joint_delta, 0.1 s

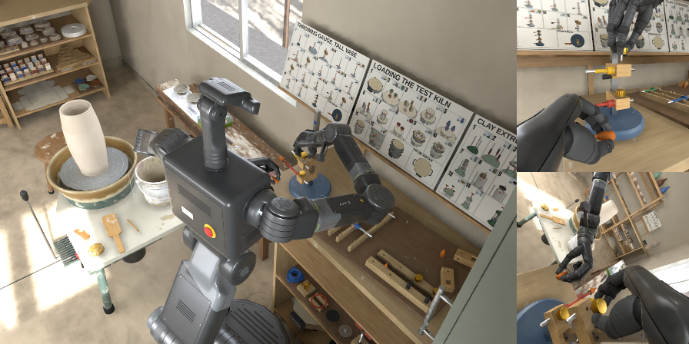R joints 74 24 -73 91 97 -58 -54, 469 50 206, 27 20 -94, -30 95 12, 17, tips 15 31 125, 24 65 126, 6 62 125, -10 43 56, -22 42 51. L joints 16 60 -53 109 8 4 80, 404 141 61, 16 -73 -66, -88 19 -44, 9, tips 15 -34 125, 24 -59 126, 6 -58 126, -10 -42 59, -21 -40 54. Torso joints 381. Base. Camera -613 -739 1315, 54 51 -67, 69 -72 0

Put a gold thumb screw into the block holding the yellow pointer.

R496502500501499504504485t502513496i498491498m500495498r500499500l501500500 L499500501500500500500491t500493498i500503499m500504498r500500500l501501500 B500500500
